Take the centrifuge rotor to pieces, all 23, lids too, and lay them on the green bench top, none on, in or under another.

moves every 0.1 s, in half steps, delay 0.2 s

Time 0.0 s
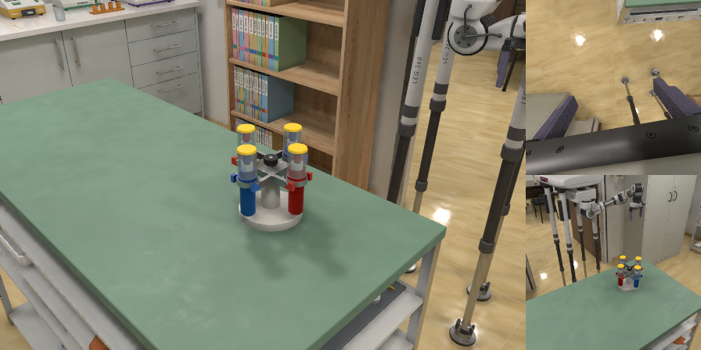C530 R633584478500600500418500558110e704562519

hold
B502498500
B509493500
B518486500
B527479500
B535472500
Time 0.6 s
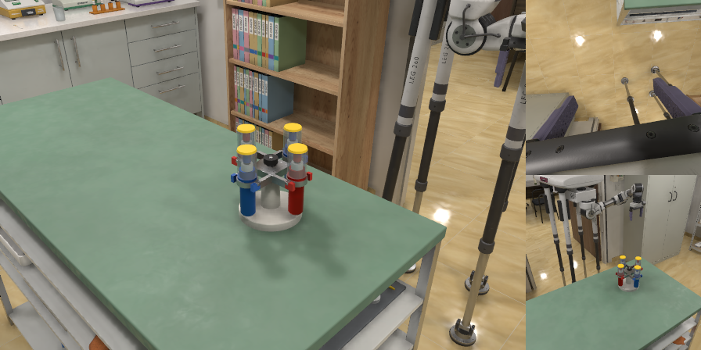C530 R631583477500600500418500558110e703562519

B542467500
B547463500
B550460500
B552459500
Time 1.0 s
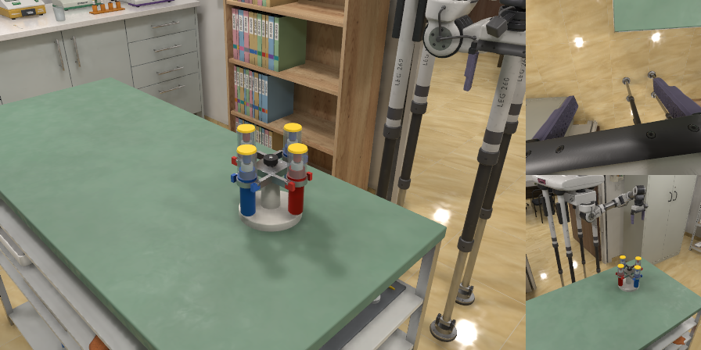C530 R612584472500600500418500558110e686562514

B553459500
B551460500
B548462500
B544465500
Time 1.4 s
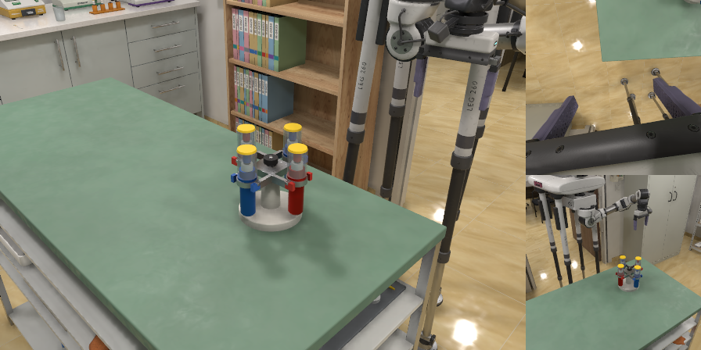C530 R585584464500600500418500558110e659562506

B538470500
B530476500
B522483500
B513489500
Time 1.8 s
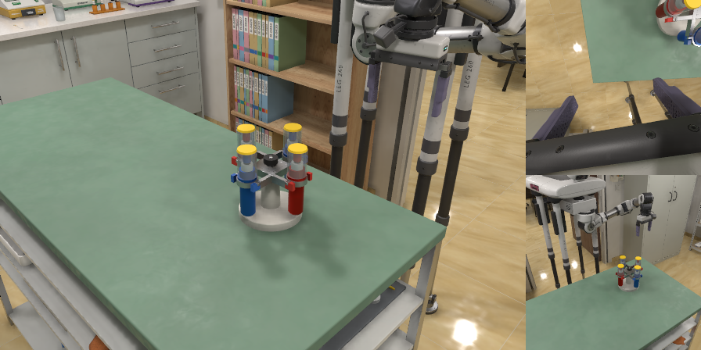C530 R563584457500600500418500558110e636562499

hold
hold
hold
hold
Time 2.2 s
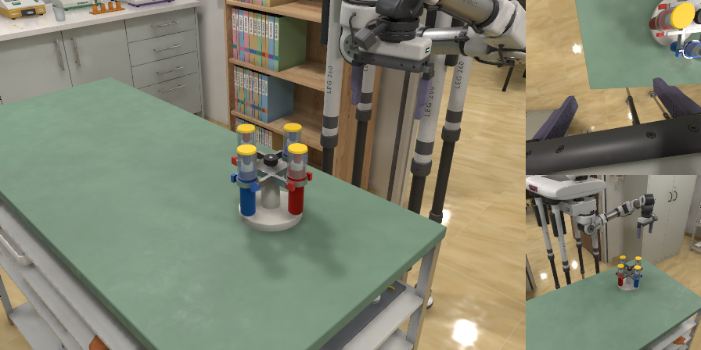C530 R557584456500600500418500558110e628562497

hold
hold
hold
R486492511500502500500e496474504
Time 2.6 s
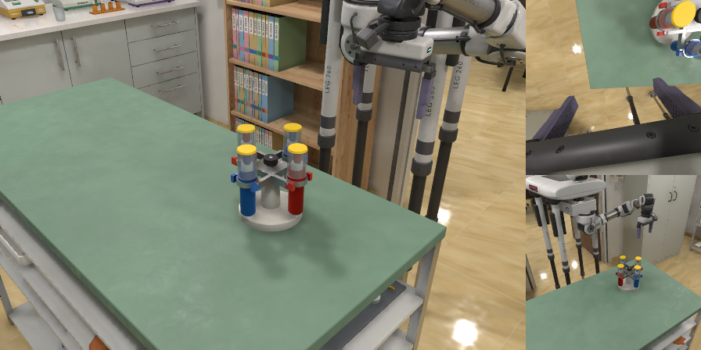C530 R557584456500600500418500558110e629562497

R468486522e493450510
R447494540500504500500e488432514
R431508552500506500460e480446502
R422524560500506500460e472472485
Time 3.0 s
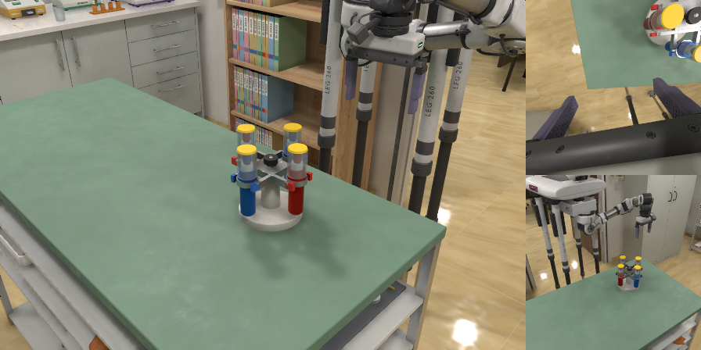C530 R553582459500600500419500559110e628557498

R418532562500506500460e465490472
R421536562501508501500e461496468
R423536562501508501460
R426540559501506501464
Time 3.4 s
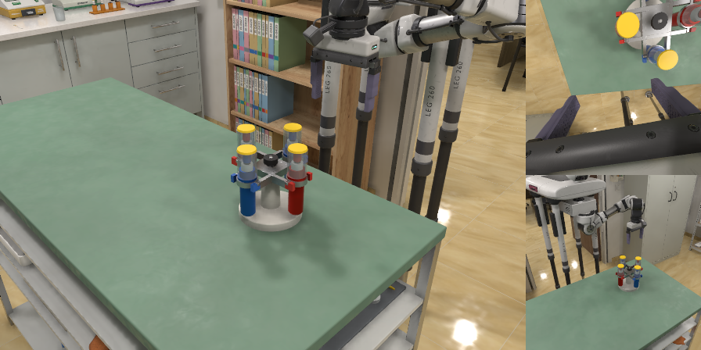C530 R536587471501600499422501562097e622550495

R429544553500506500500
R445540541499506501500
R464534529
R483520514501502501500
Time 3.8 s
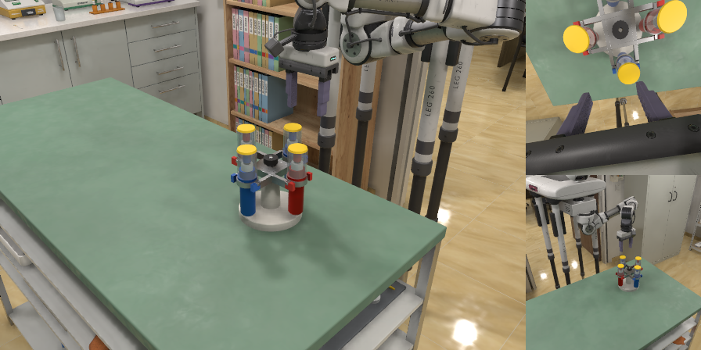C530 R521596483501600500425501566057e612549488

hold
hold
hold
R500500500
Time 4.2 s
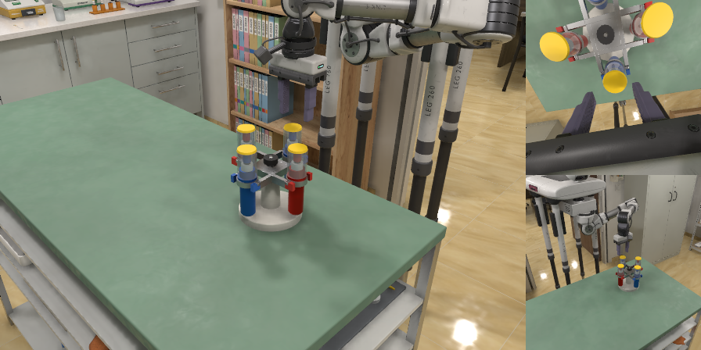C530 R518600486500600500426500567054e608550485

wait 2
R494502500
R490508498
R492540500
R499574501e502524493
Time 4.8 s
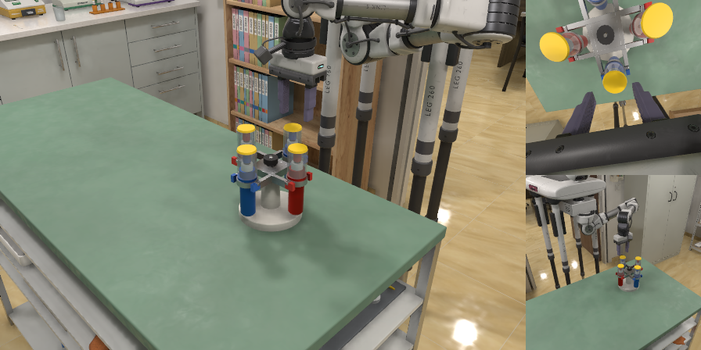C530 R518600486500600500426500567054e607550485

R499584501
R497574500500502500460
R497546500499502501460
R500520500499500501460
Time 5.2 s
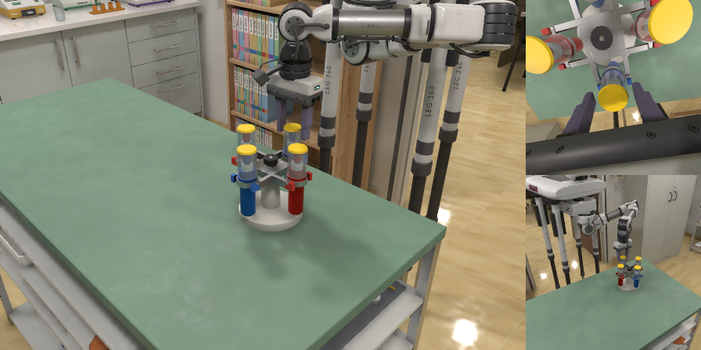C530 R517612486500600500426500567054e607554483

R501504499500500500460
R500502500500500500490
R500502500500500500490
R500502500500500500490
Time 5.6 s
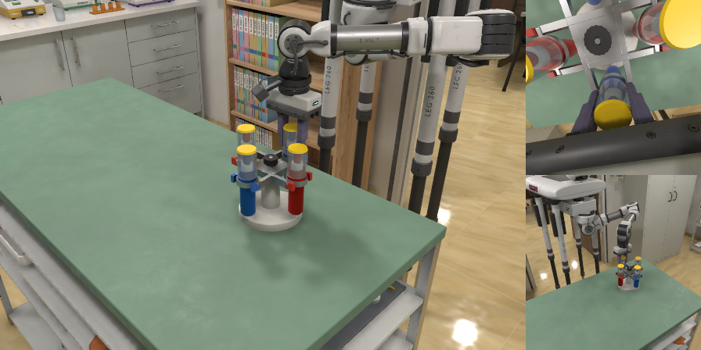C530 R516618486500600500426500568038e606557482

hold
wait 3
R501496499510500510500
R504492496521500522500
R507488493526500528500
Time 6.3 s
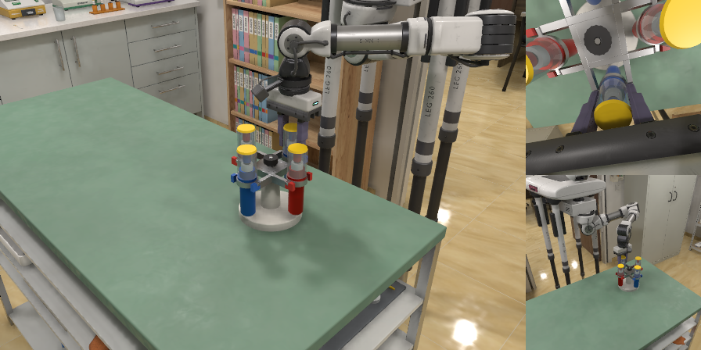C530 R516618486500600500426500568038e607557482

R507488493526500530500
R506488492525500529500
R507490493523500525500
R506490494518500519500
